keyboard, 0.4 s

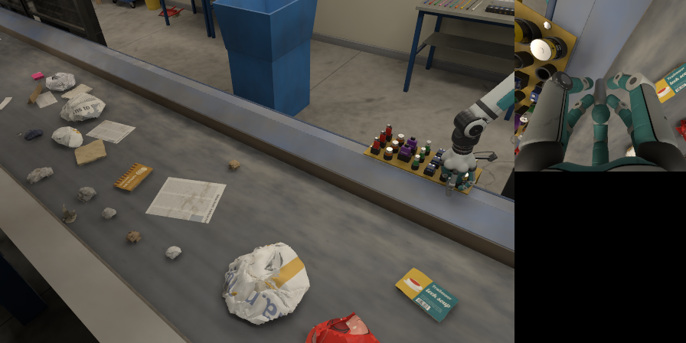R 604 954 948, 4 100 -1, -90 3 -43, 31, tips 0 -31 146, 29 -10 147, 11 15 148, 13 -17 93, -17 -6 148. Base. Camera 1189, -6 66 75, 100 8 0

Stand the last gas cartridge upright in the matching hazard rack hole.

> d13 r16 w42 i2 e37 j3 x2
